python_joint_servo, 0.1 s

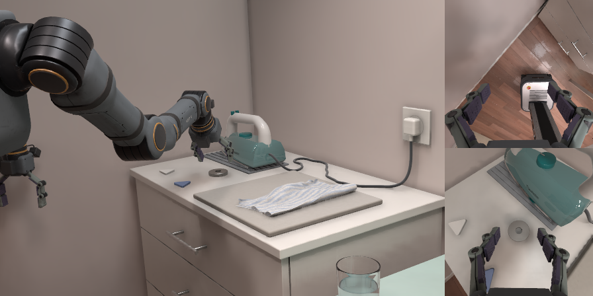R joints 46 5 52 5 -58 -3, 774 -259 909, 64 0 -77, 0 -100 0, 74. L joints 23 0 85 0 -107 0, 532 216 833, 0 0 -100, 0 -100 0, 106. Torso joints 736. Camera -759 -712 1312, 94 26 -23, 25 -96 -7
right.servo_j([0.795, 0.082, 0.915, 0.095, -1.019, -0.055])
right.gripper.move(0.074)
left.servo_j([0.396, -0.001, 1.479, -0.002, -1.873, 0.000])
left.gripper.move(0.106)
torso.move(0.736)

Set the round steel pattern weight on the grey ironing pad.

right.servo_j([0.818, 0.080, 0.853, 0.094, -0.980, -0.060])
left.servo_j([0.396, -0.001, 1.478, -0.002, -1.873, 0.000])
